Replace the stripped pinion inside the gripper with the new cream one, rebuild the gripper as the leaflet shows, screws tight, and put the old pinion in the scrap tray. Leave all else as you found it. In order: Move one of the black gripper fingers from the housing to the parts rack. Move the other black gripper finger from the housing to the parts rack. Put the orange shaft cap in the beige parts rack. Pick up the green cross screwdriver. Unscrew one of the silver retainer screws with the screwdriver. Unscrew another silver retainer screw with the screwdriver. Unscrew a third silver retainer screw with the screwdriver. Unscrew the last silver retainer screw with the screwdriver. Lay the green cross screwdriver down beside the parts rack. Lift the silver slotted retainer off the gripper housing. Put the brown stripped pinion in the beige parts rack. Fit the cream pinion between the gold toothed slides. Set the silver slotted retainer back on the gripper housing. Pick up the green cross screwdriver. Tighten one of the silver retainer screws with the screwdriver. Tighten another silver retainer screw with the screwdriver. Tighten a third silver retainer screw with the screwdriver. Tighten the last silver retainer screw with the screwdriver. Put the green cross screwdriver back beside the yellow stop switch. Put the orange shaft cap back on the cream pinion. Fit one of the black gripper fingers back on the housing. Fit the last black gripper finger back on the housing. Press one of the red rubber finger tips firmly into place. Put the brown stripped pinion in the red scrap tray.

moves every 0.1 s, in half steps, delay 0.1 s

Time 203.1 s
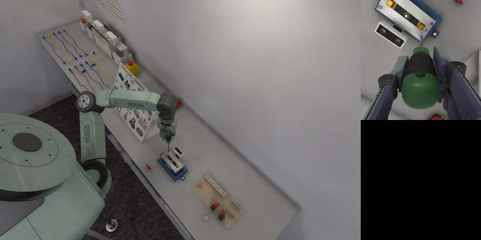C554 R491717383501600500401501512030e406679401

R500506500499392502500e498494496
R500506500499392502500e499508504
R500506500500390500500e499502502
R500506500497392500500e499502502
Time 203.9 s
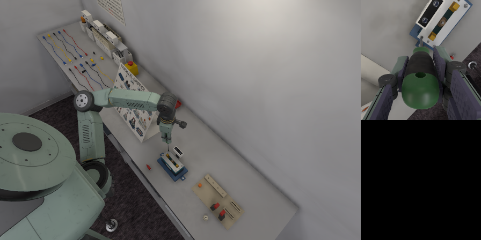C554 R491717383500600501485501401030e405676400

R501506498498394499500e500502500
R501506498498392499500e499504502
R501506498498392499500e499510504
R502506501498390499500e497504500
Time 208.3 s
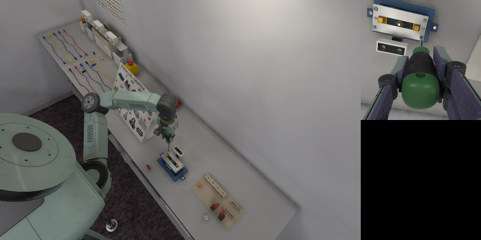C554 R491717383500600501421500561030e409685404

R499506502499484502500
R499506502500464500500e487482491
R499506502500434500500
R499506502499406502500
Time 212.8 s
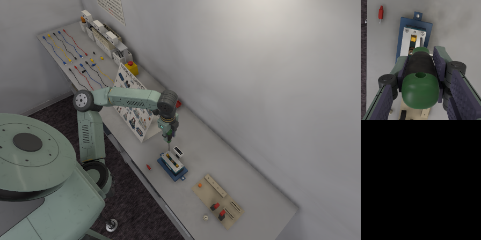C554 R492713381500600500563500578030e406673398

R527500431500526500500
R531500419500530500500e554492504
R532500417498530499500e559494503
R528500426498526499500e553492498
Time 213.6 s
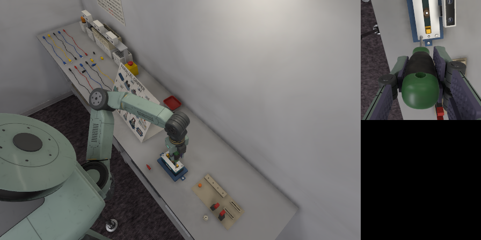C554 R501713356500600501584500554030e423669397

hold
hold
R500500500
R500500500500508500500
R500500500500544500500
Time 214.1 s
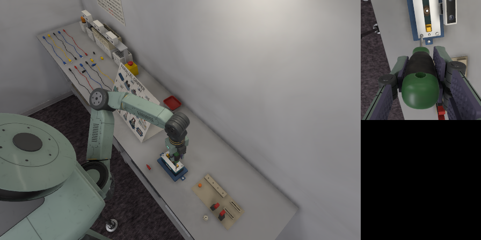C554 R502714355500600500584500554030e424670398

R500500500500584500500
R502500501500606500500e540562530
R500500500500610500500
R500500500502612501500e527538514
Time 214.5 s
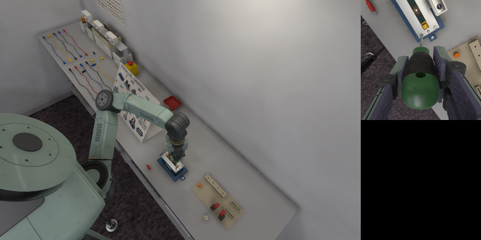C554 R502713355500600500600500506030e428678402

R500500500502612501500e508510503
R500500500500610500500e500500500
R500500500500610500500e500504503
R500500500500612500500e503506502
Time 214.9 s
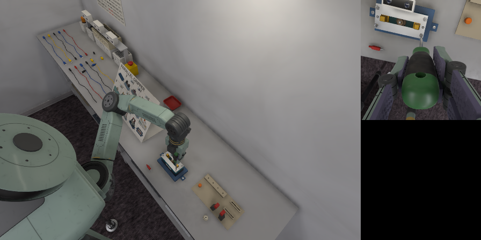C554 R502714355500600500574500433030e432683404

R500500500500610500500e503506502
R500500500500610500500e502502501
R500500500500612500500e498496499
R500500500500612500500e497494498
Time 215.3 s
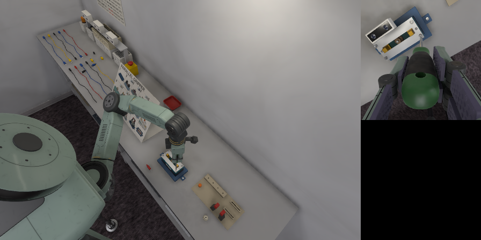C554 R502714355500600500504500400030e432684404

R500498500500610500500e497500500
R500498500500612500500e500502500
R500500500500610500500e498498499
R500500500500610500500e497494498
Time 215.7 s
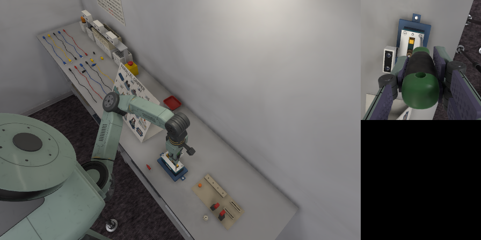C554 R502714355500600500430500428030e432684404

R500500500500610500500e500498500
R500500500500610500500e502502501
R500500500500612500500e498498499
R500500500500610500500e497494498
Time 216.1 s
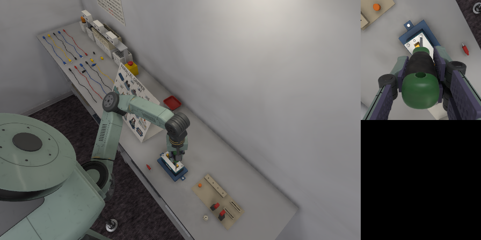C554 R502714355500600500400500501030e432683404

R500498500500610500500e503506502
R500498500500610500500e506506502
R500500500500610500500e503500500
R500500500502612501500e501496498
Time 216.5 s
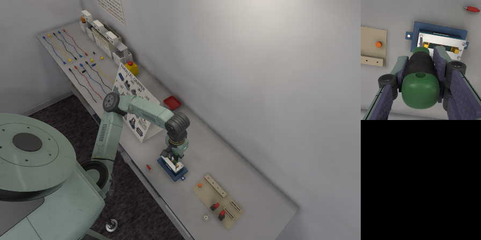C554 R502714355500600500430501571030e432684404

R500500500500612500500e503502500
R500500500500612500500e509516504
R500500500500604500500e508510503
R500500500500566500500
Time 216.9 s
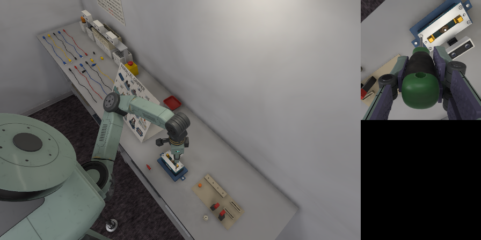C554 R502714355500600500504500600030e433685404

R500498500500526500500
hold
hold
R501510498500500500500
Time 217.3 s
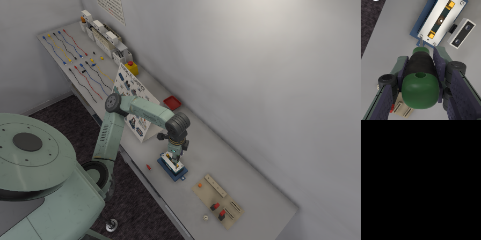C554 R502714355500600500532500595030e434686405

R501518498
R501520498
R500514500
R500512500
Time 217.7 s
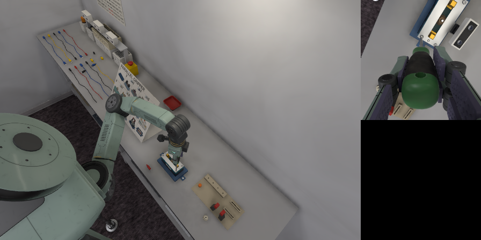C554 R502717355500600500533500595030e434687405

R502512501
hold
hold
R502508501500486500500
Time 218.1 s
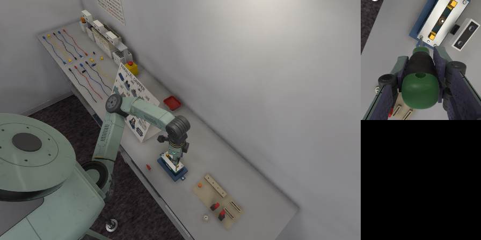C554 R502718355500600500532500595030e434688405

R500508503500466500500e483482496
R500508503500434500500e471464489
R500506503500408500500e466450483
R502506501500394500500
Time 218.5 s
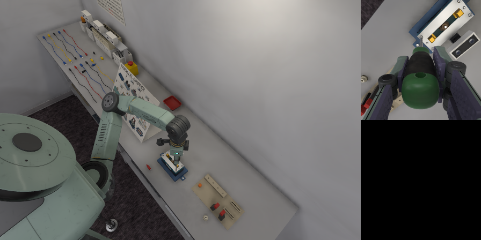C554 R502718355500600499499501600030e431684404

R500508500502390501500e480466486
R500508500502388501500e493490495
R500508500500390500500e500500500
R500506500500390500500e500500500
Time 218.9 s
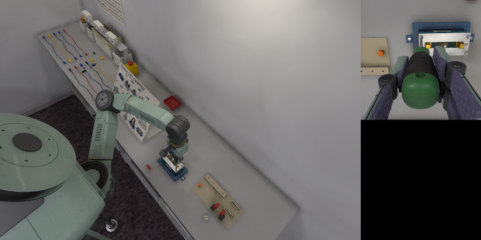C554 R502718355500600500429500570030e427677401

R500506500500392500500e500500500
R500506500500388500500e498498499
R500506500499388502500e500500500
R500506500500388500500e500506503
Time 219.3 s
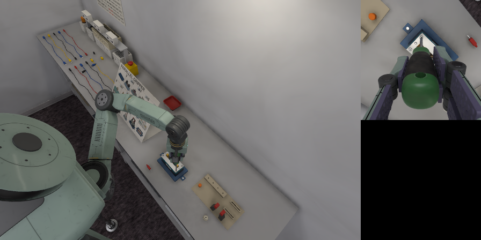C554 R502718355500600500400500500030e427676401

R500506500500390500500e502510504
R500506500498388499500e496498499
R500506500498390499500e496498499
R500506500498390499500e499504502
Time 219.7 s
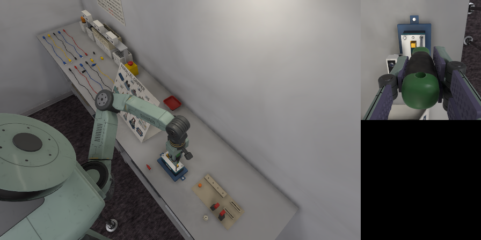C554 R502718356500600501429501429030e427676401

R500506500498388499500e500506503
R502506501498390499500e502504501
R501506498498388499500e502508504
R501506498498390499500e502510504
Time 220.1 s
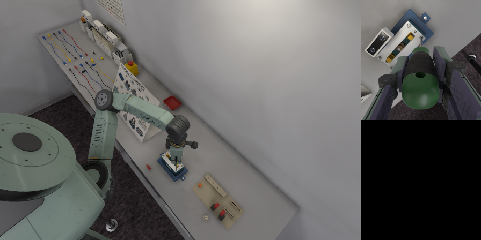C554 R502718356500600500500500400030e427676401

R501506498498390499500e496498499
R503506500498392499500e496500499
R503506500498388499500e499504502
R502506501500390497500e498506503
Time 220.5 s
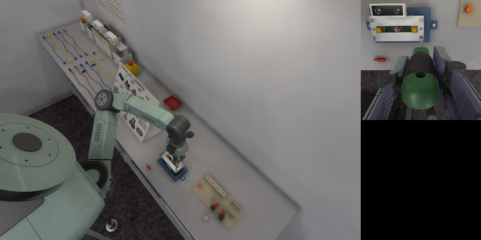C554 R502718356499600500571501429030e427676401

R500506500500388497500e498506503
R500506500501390498500e499508504
R503506500501390498500e496498499
R502506501501390498500e495494497
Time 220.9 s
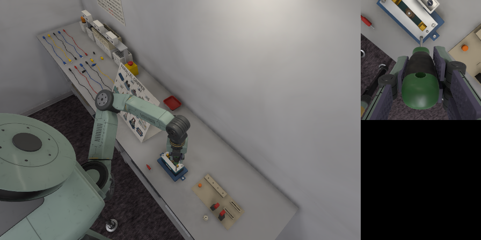C554 R502718355500600500600500500030e427676401

R502504501501396498500
R503498500501434498500
R503492500501480498500
R503490500501538498500e515524513
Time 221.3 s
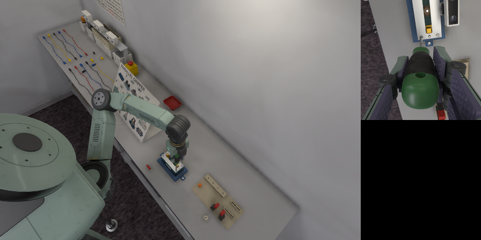C554 R502718355499600500583501555030e425672399

R500494500500584497500
R500500500500606500500e528548522
R500500500502608501500
R501498498502608501500e530540514
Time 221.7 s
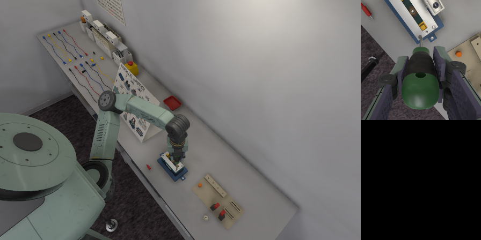C554 R502717355501600500600499500030e429680403

R501500498499610502500e516524509
R500502500499610502500e502502501
R498500499500610500500e494492498
R500500500501612498500e502504501
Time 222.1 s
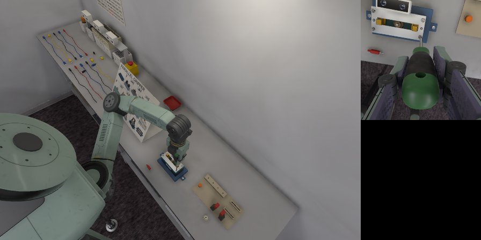C554 R502717355500600500570500429030e432684404

R500500500500610500500e502504501
R500500500500610500500e498498499
R500498500500612500500e498496499
R500498500500610500500e500500500
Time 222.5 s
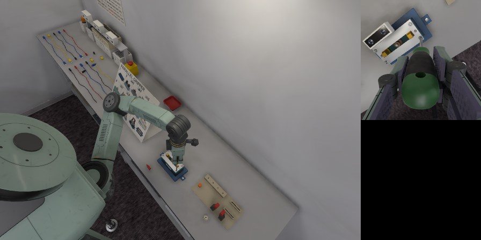C554 R502717355500600500498500400030e432684404

R500500500500610500500e502502501
R500500500500608500500e502504501
R500500500500610500500e502502501
R500500500500610500500e497494498
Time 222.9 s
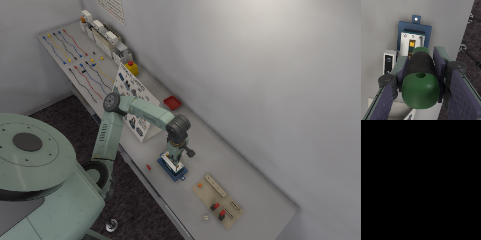C554 R502717355500600500428500431030e432685404

R500500500500612500500e495490497
R500500500500610500500e502504501
R500500500500610500500e502504501
R500500500500610500500e501498498
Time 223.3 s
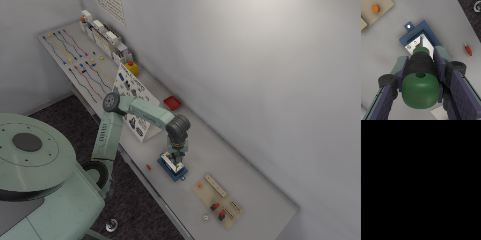C554 R502717355501600500400501504030e432684404

R500498500502610501500e500498500
R500498500500610500500e500500500
R500502500500604500500e502504501
R500508500500566500500e496498499
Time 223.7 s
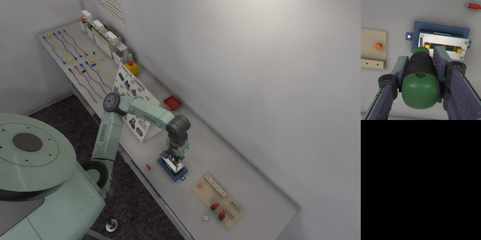C554 R502717355500600500432500574030e432685404

R500512500e491492499
R500510500e492492497
Re496498499
hold
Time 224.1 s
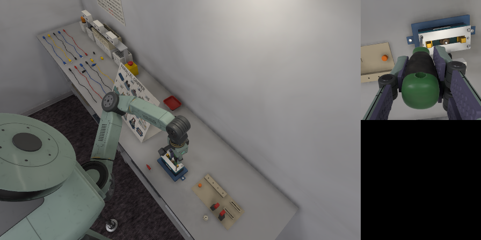C554 R502718355500600500448500585030e431683404

hold
R499506502500484500500
R498506503500464500500
R499506502500434500500
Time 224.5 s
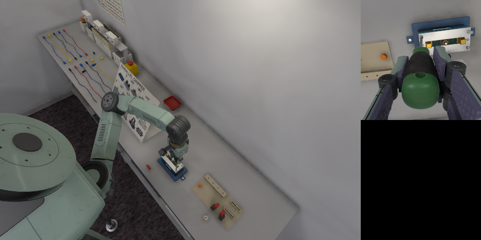C554 R502718355500600500442500582030e431683404

R499506502500408500500
R500506500500394500500e484472488
R500506500500392500500e498498499
R500506500499392502500e505508503
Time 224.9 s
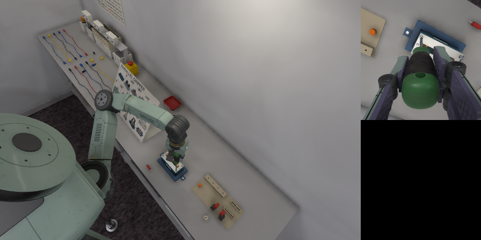C554 R502718355501600500405501531030e426676401

R500506500499390502500e497500500
R500506500500392500500e500500500
R500506500500392500500e500506503
R500506500498390499500e500506503
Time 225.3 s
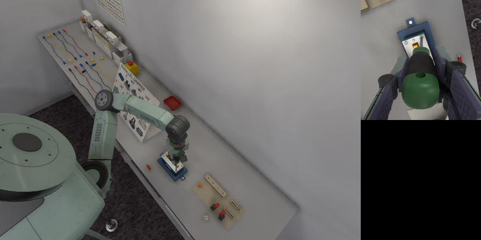C554 R502718355500600501410501457030e427676401

R500506500498390499500e499502502
R500506500498390499500e497500500
R500506500498392499500e498500499
R500506500498392499500e500504500
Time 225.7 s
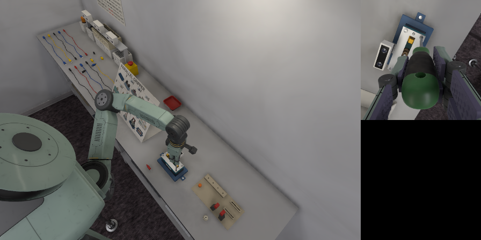C554 R502718356500600501467501406030e427676401

R501506498498392499500e502510504
R501506498498390499500e504512505
R503506500498392499500e497500500
R502506501498392499500e497500500
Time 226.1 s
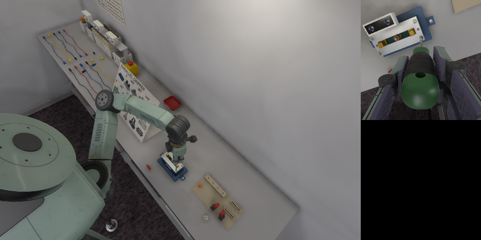C554 R502718356500600500541501409030e427676401

R500506500500390497500e500508503
R500506500501392498500e500506503
R503506500501390498500e499502502
R502506501500390500500e497500500
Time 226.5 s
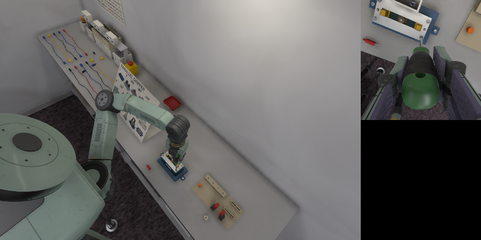C554 R502718355500600500593500463030e427676401

R502506501501390498500e492492497
R502506501501392498500e494496498
R502504501501398498500e490486493
R503498500501432498500
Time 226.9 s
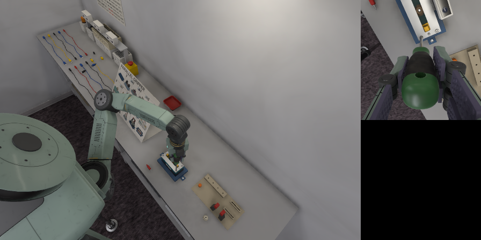C554 R502718355500600500592500538030e426675401

R503492500501480498500
R503490500501538498500
R501494498501582498500
R500500500500604500500
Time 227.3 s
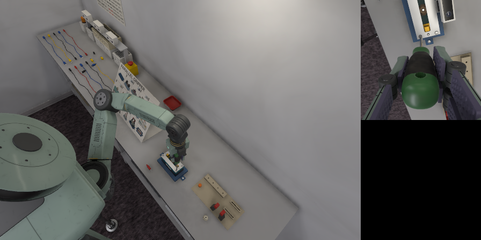C554 R502716355500600500593500537030e426674400

R500500500500608500500
R500500500500608500500e522532511
R500500500502610501500e514518505
R500500500502610501500e504504501
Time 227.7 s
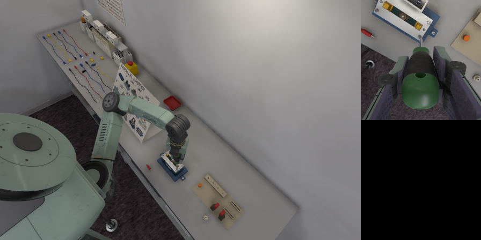C554 R502717355500600500592500462030e432684404

R500500500500612500500e500500500
R500500500500610500500e498496499
R500500500500612500500e498498499
R500500500500610500500e497494498
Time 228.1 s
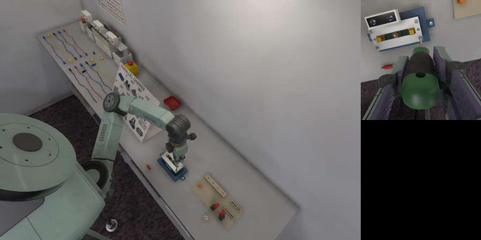C554 R502717355500600500537500407030e432684404

R500498500500610500500e502502501
R500498500500608500500e503506502
R500500500500608500500e500500500
R500500500500610500500e497494498
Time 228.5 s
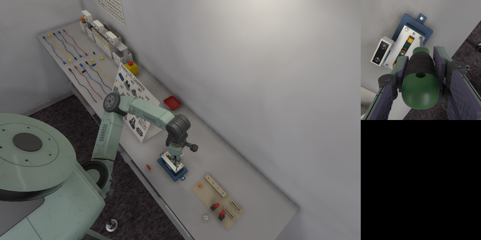C554 R502717355500600500460500408030e432685404

R498500499500610500500e502502501
R500500500500612500500e502502501
R500500500500610500500e498498499
R500500500500608500500e498498499
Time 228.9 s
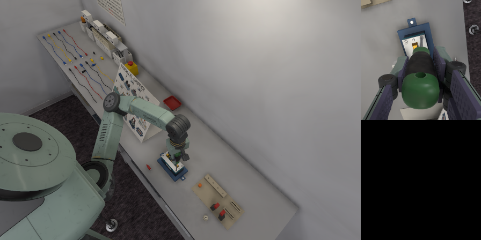C554 R502717355500600500406500465030e432685405

R500500500500610500500e500500500
R500498500500608500500e498496499
R500500500502612501500e502502501
R500500500502610501500e504504501
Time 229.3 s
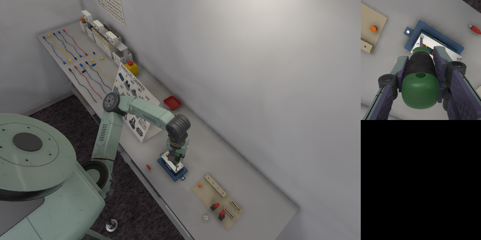C554 R502716355500600500409500542030e432684404

R500500500500604500500e497494498
R500506500500566500500e491492499
R500512500500524500500
R500512500
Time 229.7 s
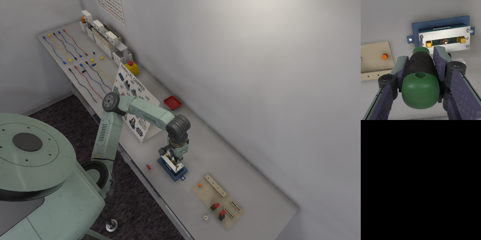C554 R502717355500600500448500585030e432684404

hold
hold
R499504502500484500500
R498504503500464500500
R498504503500434500500e473464486
